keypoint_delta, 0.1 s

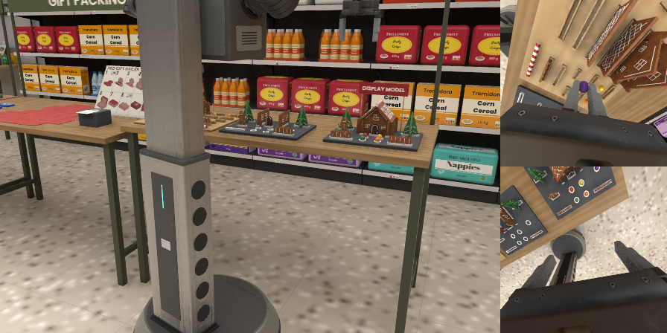R 366 37 1540, 0 100 0, 76 0 -65, 110. L -254 284 2062, 8 100 -2, 9 1 100, 16. Base. Camera 1285, 0 31 95, 100 0 0

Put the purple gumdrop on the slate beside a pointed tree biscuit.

R501500500 L547504471507501490505500502 B500500500
